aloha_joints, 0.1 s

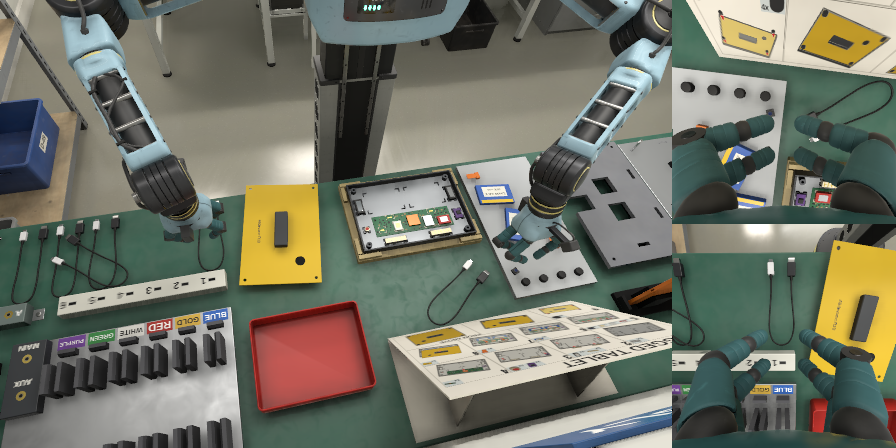R joints 73 80 -95 101 88 -83 -70, 361 -422 941, -25 -1 -97, -2 100 0, 31, tips 19 -24 131, 19 24 131, -19 24 131, -19 -24 131. L joints 73 48 -99 97 -119 63 -24, 516 213 899, 26 2 -97, 12 -99 1, 17, tips 19 17 109, 19 -16 109, -19 -16 108, -19 18 109. Torso joints 799. Base. Camera 797 -270 1631, -49 14 -86, 20 98 5
[1.268, 0.830, -1.726, 1.694, -2.083, 1.096, -0.423, 0.15, 0.019, 0.017, 0.109, 0.019, -0.016, 0.109, -0.019, -0.016, 0.108, -0.019, 0.018, 0.109, 1.277, 1.403, -1.652, 1.765, 1.533, -1.452, -1.221, 0.28, 0.019, -0.024, 0.131, 0.019, 0.024, 0.131, -0.019, 0.024, 0.131, -0.019, -0.024, 0.131, 0.799, 0.000, 0.000, 0.000]

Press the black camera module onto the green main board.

[1.215, 0.776, -1.717, 1.526, -2.095, 1.077, -0.303, 0.16, 0.019, 0.017, 0.109, 0.019, -0.017, 0.109, -0.019, -0.017, 0.109, -0.019, 0.017, 0.110, 1.277, 1.402, -1.652, 1.764, 1.533, -1.452, -1.222, 0.28, 0.019, -0.024, 0.131, 0.019, 0.023, 0.131, -0.019, 0.024, 0.131, -0.019, -0.023, 0.131, 0.799, 0.000, 0.000, 0.000]
